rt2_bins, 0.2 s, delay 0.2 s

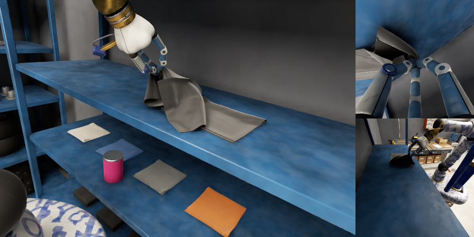R 319 295 1322, 49 48 -73, 27 71 65, 1, tips 0 -6 147, 8 6 147, -8 6 147. Camera 295 -276 1424, 15 91 -39, 99 -13 10

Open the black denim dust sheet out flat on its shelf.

0 118 154 118 121 145 121 165 128 128 128 128 128 128 128 128 128
